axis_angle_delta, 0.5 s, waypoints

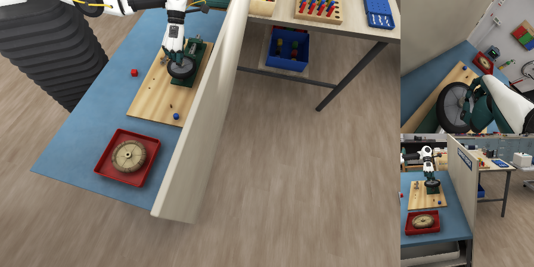R 553 -445 113, 0 0 -100, -49 -87 0, 2, tips 18 35 105, 21 58 108, 6 45 62, -10 43 56, -22 42 51. Base. Camera 465 -1047 647, 12 44 -89, 96 -29 -2

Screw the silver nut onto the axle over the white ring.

position: 0.0 -0.3 -0.2; rotation: 0.00 0.00 1.00 48.8; gripper: 0.8; thumb: 0.0 -0.4 0.1; index: 0.0 0.5 0.0; middle: 0.0 -0.1 0.5; ring: 0.0 -0.1 0.4; little: 0.0 -0.1 0.3
base: 0.0 0.0 0.0
